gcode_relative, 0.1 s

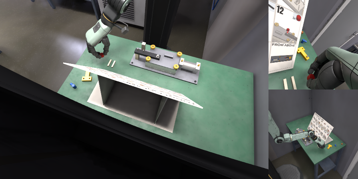R 559 -176 877, 2 -2 -100, 64 -76 3, 12, tips 20 41 149, 31 72 150, 8 72 150, -14 51 68. Base. Camera 914 135 1405, -37 -14 -92, -33 94 -1

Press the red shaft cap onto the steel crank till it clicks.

G91 G1 X-1.2 Y13.3 Z8.3 A0.1 B0.1 C0.2 S0.5
